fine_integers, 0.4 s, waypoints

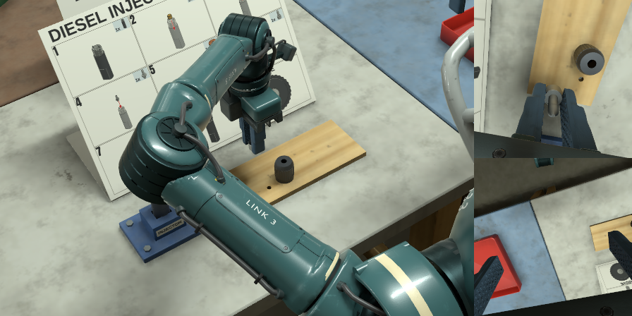R 327 -131 367, 0 0 -100, 0 100 0, 110. L 503 152 85, 0 0 -100, -100 -7 0, 17. Base. Camera -317 545 978, 64 -28 -71, -47 -88 -7
32713,-13137,36690,-6,-31411,-4,11000,50341,15239,8497,22931,-21444,48,1702,0,0,0

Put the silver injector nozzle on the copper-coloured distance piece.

32691,-13141,36712,-2,-31416,-5,11000,49981,18826,13497,22965,-21481,-24,1338,-47,11,2
